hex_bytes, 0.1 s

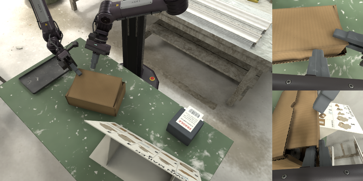R -256 757 655, 68 18 -71, -6 -95 -30, 5. L -190 731 685, -28 79 -55, -89 0 45, 0. Base. Camera 1690, 2 80 59, 100 -3 0

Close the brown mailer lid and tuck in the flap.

800800800800800800FFB8707758307FC7C37FDFFF800800800
